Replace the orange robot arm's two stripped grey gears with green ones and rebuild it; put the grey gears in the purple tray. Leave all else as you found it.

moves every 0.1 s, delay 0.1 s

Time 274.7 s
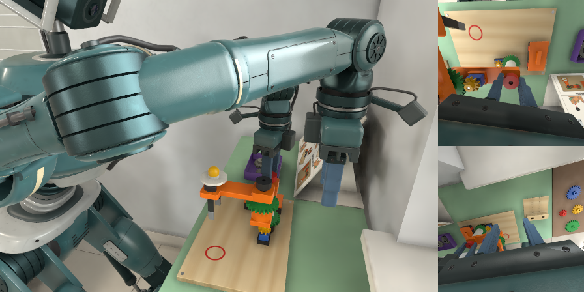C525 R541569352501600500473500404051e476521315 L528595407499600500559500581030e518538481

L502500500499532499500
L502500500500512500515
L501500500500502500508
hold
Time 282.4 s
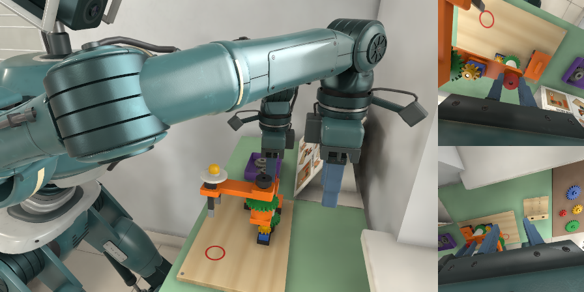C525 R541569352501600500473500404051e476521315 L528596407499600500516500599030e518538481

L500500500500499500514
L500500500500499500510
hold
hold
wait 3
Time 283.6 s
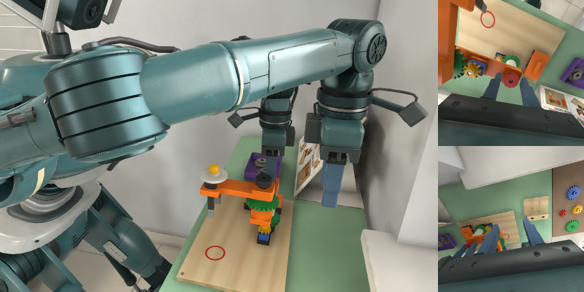C525 R541569352501600500473500404051e476521315 L528593407499600500515500599040e517537481

L499465522
L498465535
L497468542
L496472544
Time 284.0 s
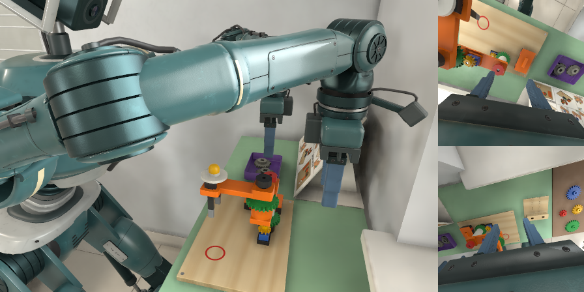C525 R541569352501600500473500404051e476521315 L528578418500600500515500599070e513531489

L495477542e480496534
L496487534e483498527
L497497523
L499502511
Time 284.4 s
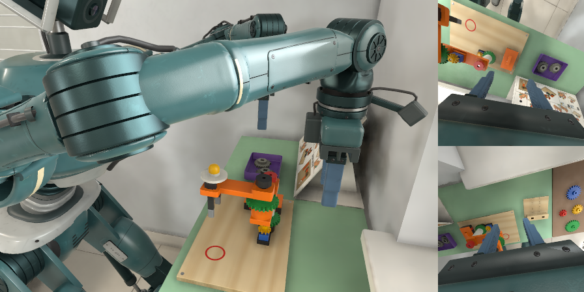C525 R541569352501600500473500404051e476521315 L526570434500600499515501599070e505530504

L500501503
hold
hold
hold
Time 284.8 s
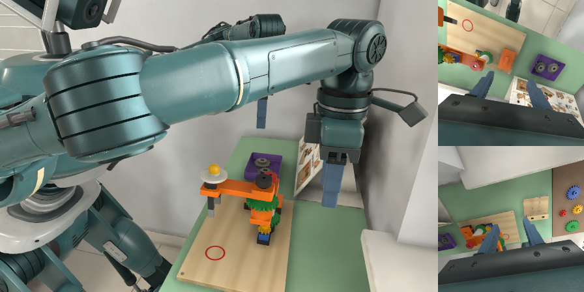C525 R541569352501600500473500404051e476521315 L526571436499600500515500599070e504531506

hold
hold
hold
hold
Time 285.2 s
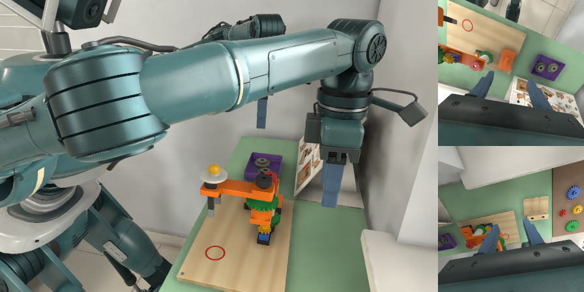C525 R541569352501600500473500404051e476521315 L526571436499600500515500599070e504531506

done
